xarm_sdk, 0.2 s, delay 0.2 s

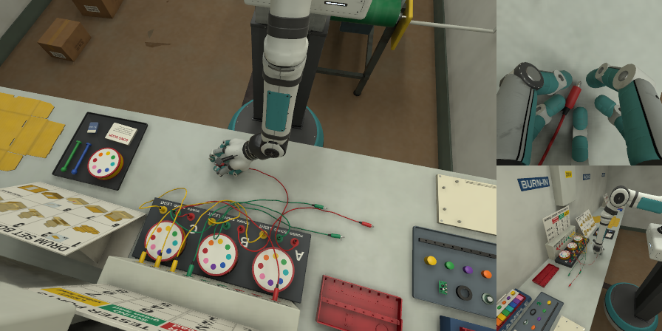R 500 -105 26, 8 -70 -71, -97 11 -22, 35, tips 0 -26 147, 25 -8 147, 16 21 146, -13 20 146, -23 -9 146. Base. Camera 808 116 819, -37 -15 -92, -24 97 -6
arm.set_servo_cartesian([499.8, -105.0, 25.7, -162.8, -42.3, -108.3])
arm.set_gripper_position(189)
arm.move_thumb(0.0, -26.2, 146.6)
arm.move_index(25.0, -8.3, 146.7)
arm.move_middle(15.7, 21.1, 146.3)
arm.move_ring(-13.2, 20.2, 145.8)
arm.move_little(-22.7, -8.5, 145.7)
base.move(0.0, 0.0, 0.0)

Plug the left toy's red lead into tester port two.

arm.set_servo_cartesian([499.9, -105.3, 20.7, -162.8, -42.4, -108.2])
arm.set_gripper_position(131)
arm.move_thumb(0.0, -20.1, 146.6)
arm.move_index(20.0, -6.3, 146.7)
arm.move_middle(11.2, 15.6, 146.3)
arm.move_ring(-12.2, 17.2, 146.8)
arm.move_little(-19.6, -6.5, 146.7)
base.move(0.2, 0.1, 0.0)
